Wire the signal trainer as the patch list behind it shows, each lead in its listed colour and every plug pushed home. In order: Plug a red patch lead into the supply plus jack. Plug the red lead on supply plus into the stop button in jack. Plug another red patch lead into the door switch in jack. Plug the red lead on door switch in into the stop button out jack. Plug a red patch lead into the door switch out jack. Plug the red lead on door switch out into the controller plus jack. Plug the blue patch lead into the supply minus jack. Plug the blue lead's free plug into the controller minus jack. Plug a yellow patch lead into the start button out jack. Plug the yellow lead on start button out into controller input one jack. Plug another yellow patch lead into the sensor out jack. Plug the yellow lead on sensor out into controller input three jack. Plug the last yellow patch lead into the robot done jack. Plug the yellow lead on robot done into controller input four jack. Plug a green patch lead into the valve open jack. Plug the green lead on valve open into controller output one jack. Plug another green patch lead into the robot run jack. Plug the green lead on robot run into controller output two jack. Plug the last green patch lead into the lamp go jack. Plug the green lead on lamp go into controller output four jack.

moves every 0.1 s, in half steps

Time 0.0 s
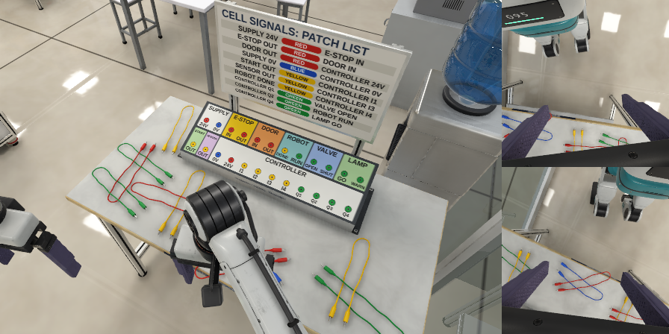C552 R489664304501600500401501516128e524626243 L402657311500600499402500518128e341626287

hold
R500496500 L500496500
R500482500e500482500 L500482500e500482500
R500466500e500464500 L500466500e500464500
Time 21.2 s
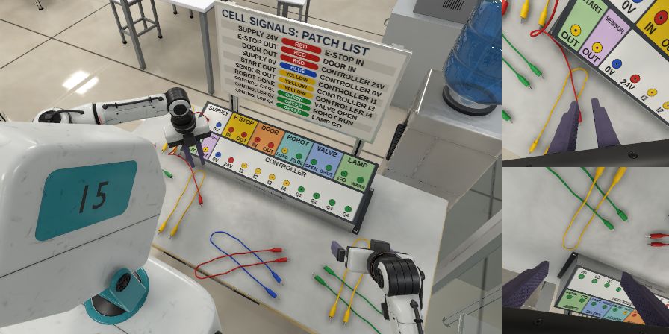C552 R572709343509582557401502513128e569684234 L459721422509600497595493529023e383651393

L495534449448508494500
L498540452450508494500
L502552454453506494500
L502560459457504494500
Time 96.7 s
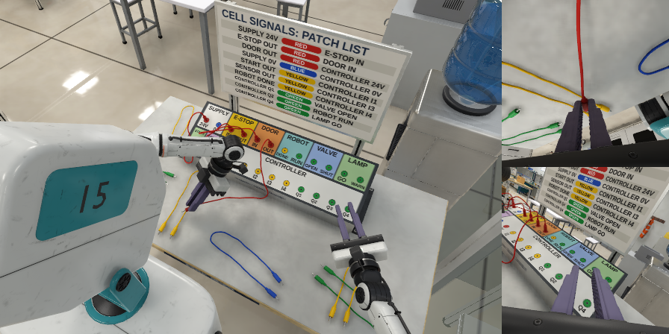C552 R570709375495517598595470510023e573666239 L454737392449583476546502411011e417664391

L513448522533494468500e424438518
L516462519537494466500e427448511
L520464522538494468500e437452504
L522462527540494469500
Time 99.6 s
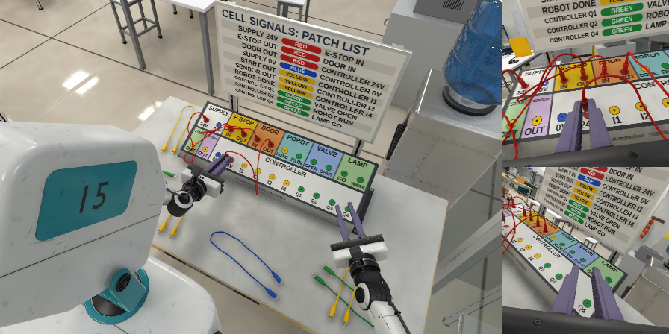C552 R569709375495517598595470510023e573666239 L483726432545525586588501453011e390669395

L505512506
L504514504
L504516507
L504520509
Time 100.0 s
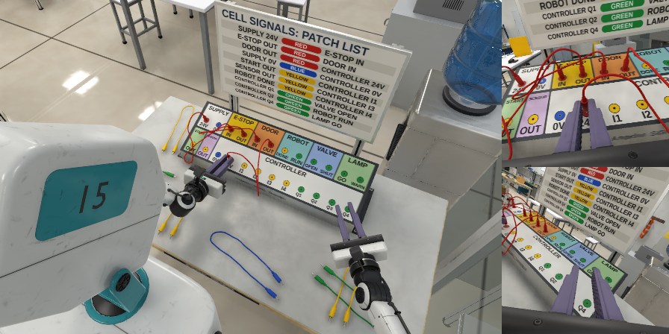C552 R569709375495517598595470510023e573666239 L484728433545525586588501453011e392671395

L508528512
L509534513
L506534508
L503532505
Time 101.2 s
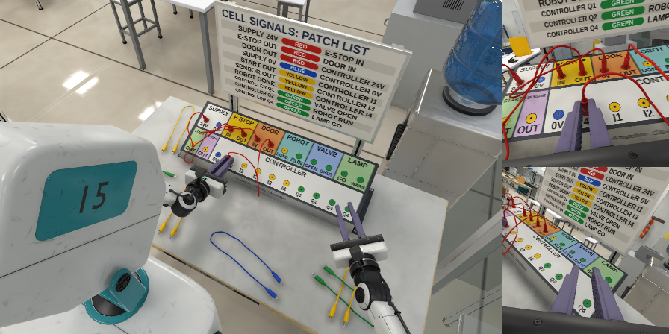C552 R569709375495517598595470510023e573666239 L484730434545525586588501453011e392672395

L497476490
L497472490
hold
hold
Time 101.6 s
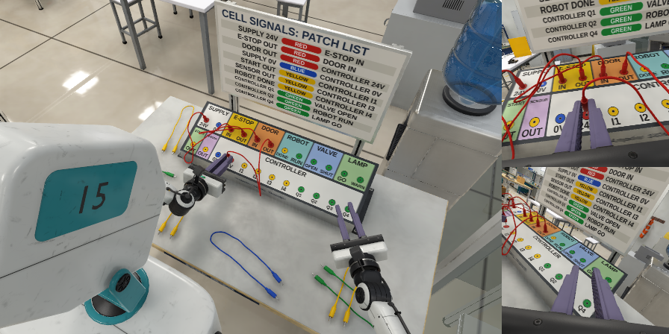C552 R569709375495517598595470510023e573666239 L484726432545525586588501453011e391670395

hold
L500498500
hold
L498502501
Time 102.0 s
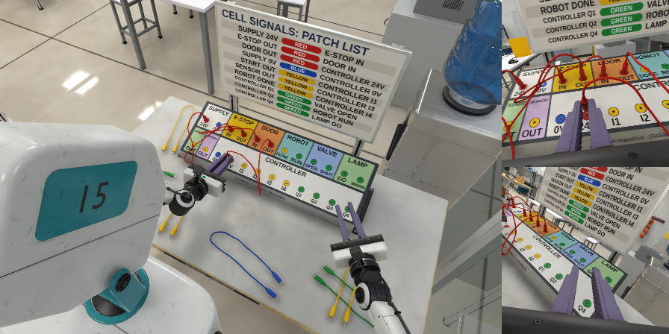C552 R569709375495517598595470510023e573666239 L484726433545525586588501453011e391670395

L496506500
L498512501e504500500
L502516504
L504516507
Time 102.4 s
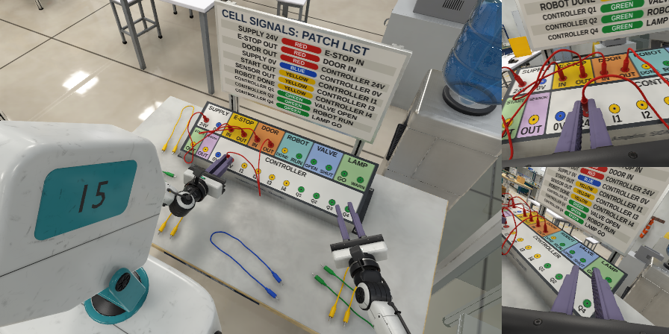C552 R569709375495517598595470510023e573666239 L483728433545525586588501453011e391670395

L503516505
L500512504
hold
hold
hold
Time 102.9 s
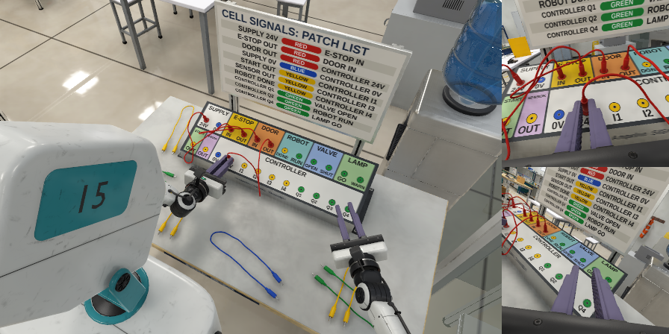C552 R569709375495517598595470510023e573666239 L484729434546524586588501453011e392672395

L500514504
L501522506
L503528510
L504534512
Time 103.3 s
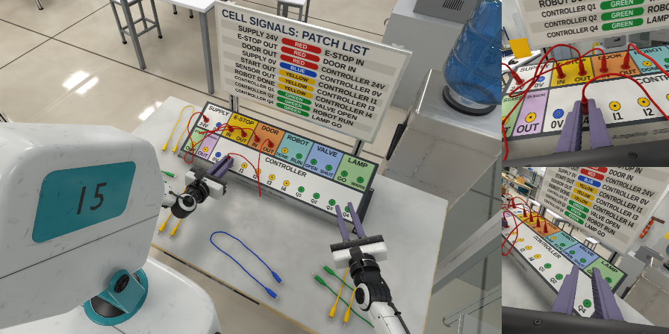C552 R569708375495517598595470510023e573666239 L484731434546523586588500453011e393673394

L503528510
L502528508
L499516503
L497506499
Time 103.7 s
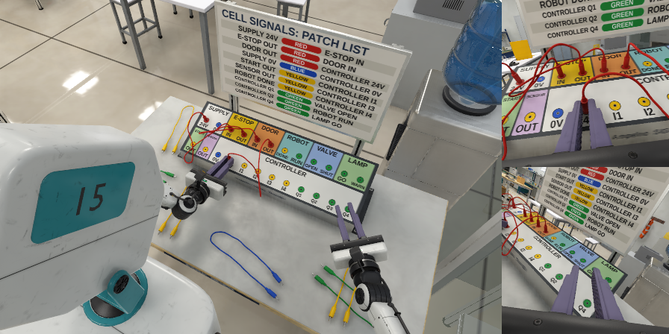C552 R569709375496517598595470510023e573666239 L484731434545522586588500453011e393674394

L496504497
hold
hold
hold
L497502499498500501515
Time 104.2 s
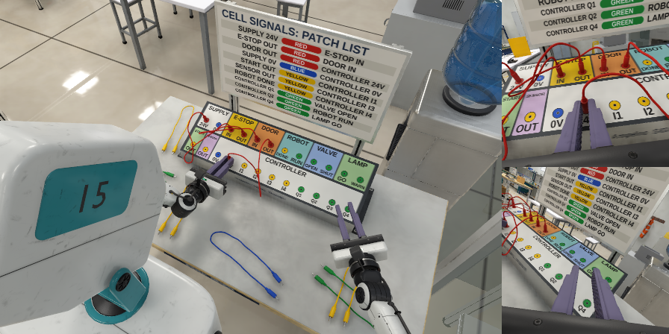C552 R569709375495517598595470510023e573666239 L484731434546524586588500453011e392673394

L497502499498500501512
hold
hold
L497498495
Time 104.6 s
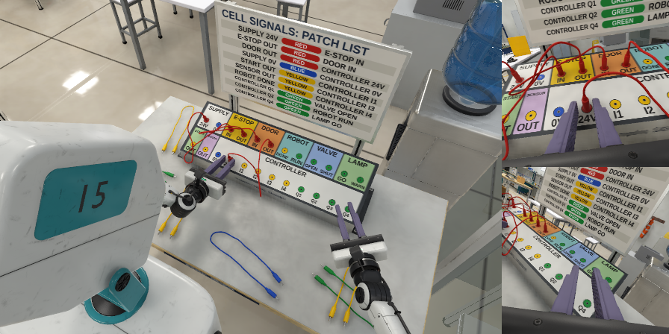C552 R569709375495517598595470510023e573666239 L484731434545525586588500453023e392673394

L487490473
L473480446e489488501
L467472425498500501500
L469470410493498499500
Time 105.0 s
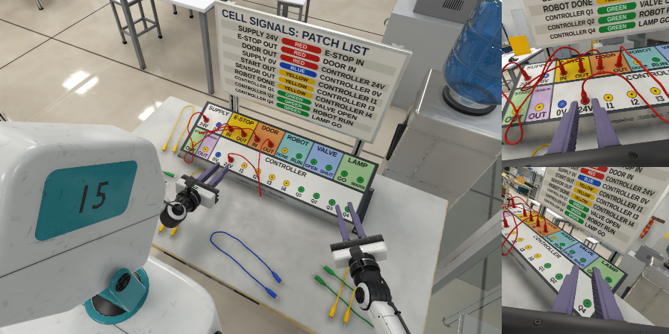C552 R569709375495517598595470510023e573666239 L478726421546526585588500453023e389671395

L490476402480490496500
L513484404465484493500
L525494412454482492500
L526498422449482492500
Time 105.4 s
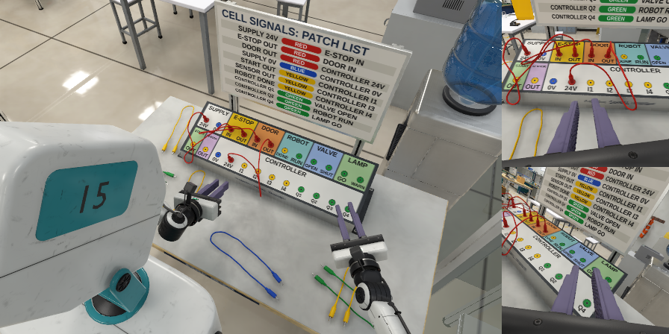C552 R570709375495517598595470510023e573666239 L481723401538547579592483465023e396672394

L527500429446482491500
L528502430446480491500
L526504431448480490500e531508496
L524506432448480490500e528514493
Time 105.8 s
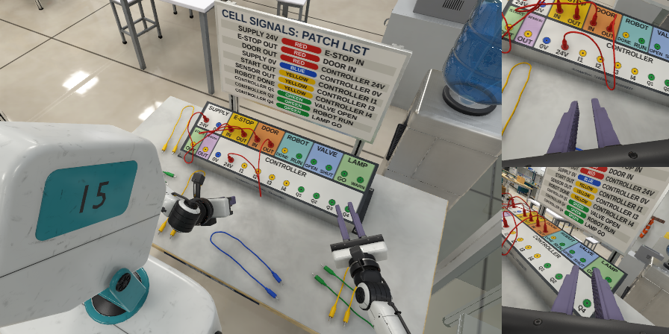C552 R570709375496517598595470510023e573666239 L487723386532573560594467490023e404675393

L526504431448482490500e520518495
L528504430448482490500e521524492
L531502431448482490500
L533502432446482491500
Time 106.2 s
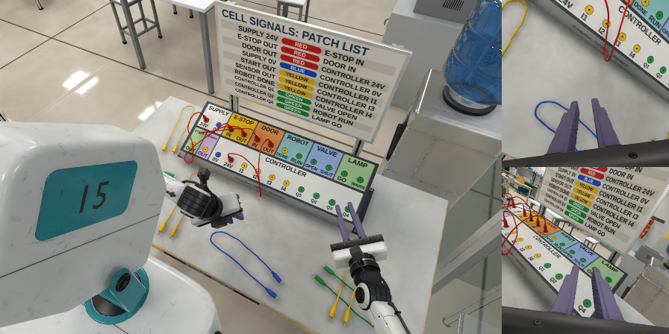C552 R569709375495517598595470510023e573666239 L493723371532590531591462518023e409680391

L533502432446480491500
L533504432448480490500
L533506435448482490500
L533506435447482488500
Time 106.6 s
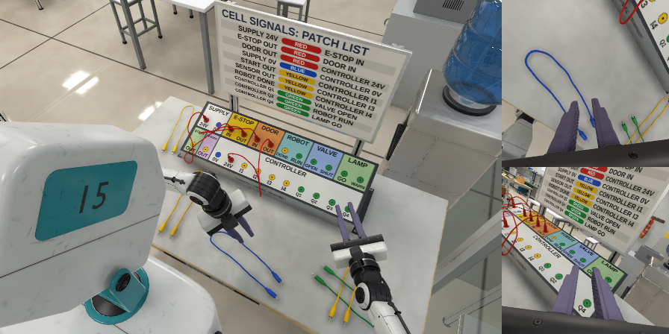C552 R569709375495517598595470510023e573666239 L500724357536593499583469546023e412688389

L533510435447480488500
L531514436448480490500
L531518436448482490500
L532520433450482489500
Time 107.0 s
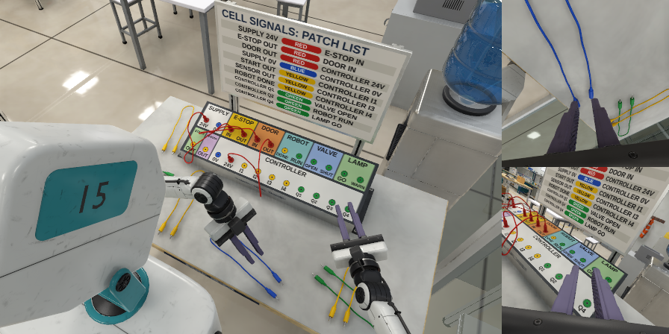C552 R569709375495517598595470510023e573666239 L507727343545583469573486567023e410700384

L533530428455484491500
L535544427462486492500
L532550444477490494500
L523546466490496498500
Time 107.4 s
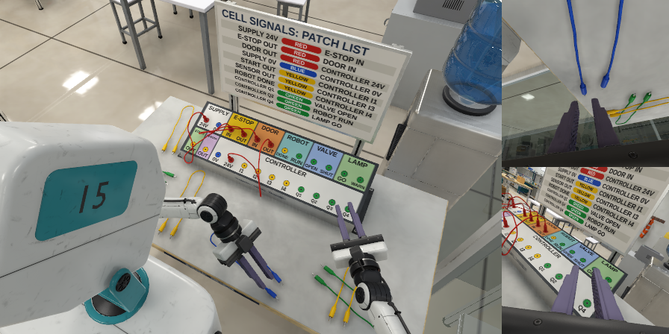C552 R569709375495517598595470510023e573666239 L514737330553572455566499575023e408714375

L513528485
hold
L500500500
hold
L502502499
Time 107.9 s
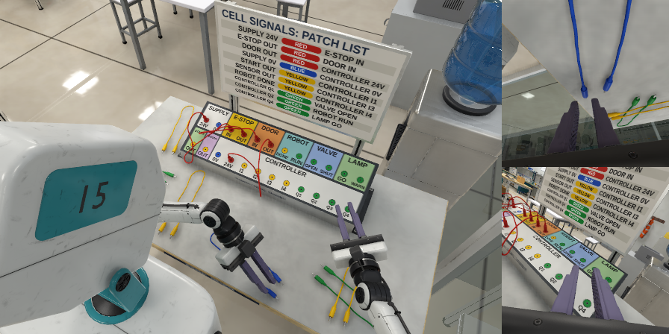C552 R569709375495517598595470510023e573666239 L515739329553572455566500575023e409715373

L508516494499500498500
L513530491498498496500
L513534494
L507530496
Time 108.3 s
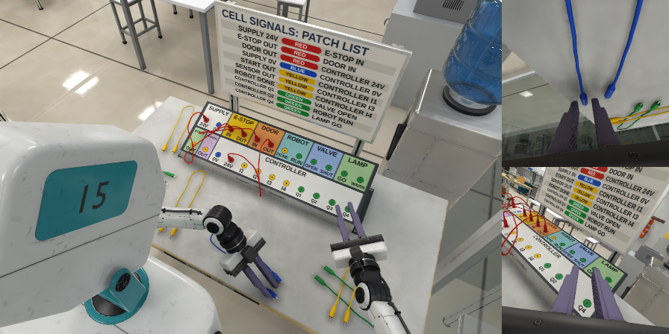C552 R569709375495517598595470510023e573666239 L518745327554571454565499576023e409718371

L504518498
hold
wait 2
L498500501500500500477
hold
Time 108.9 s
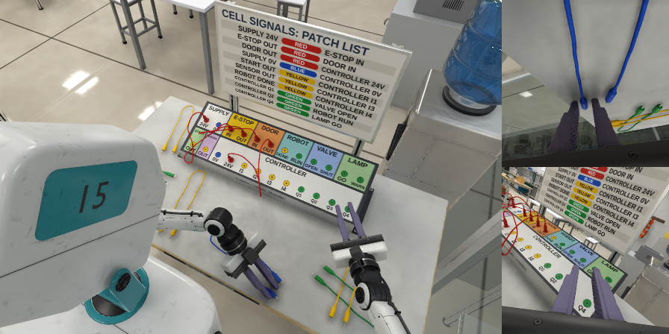C552 R569709375495517598595470510023e573666239 L518747327554571455565499576023e409719370

hold
hold
hold
hold
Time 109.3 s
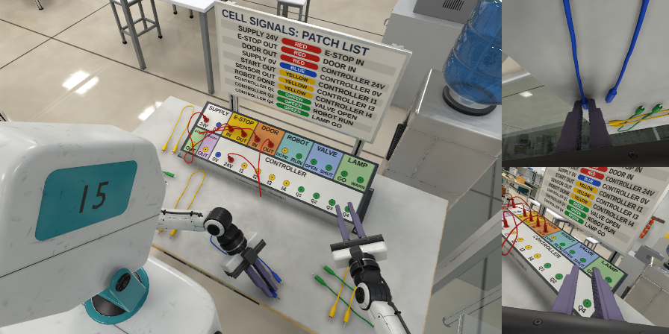C552 R569709375495517598595470510023e573666239 L518747327554571454565499576012e409719370

L498484505
L495456512
L489434532503502501500
L480424559508502503500
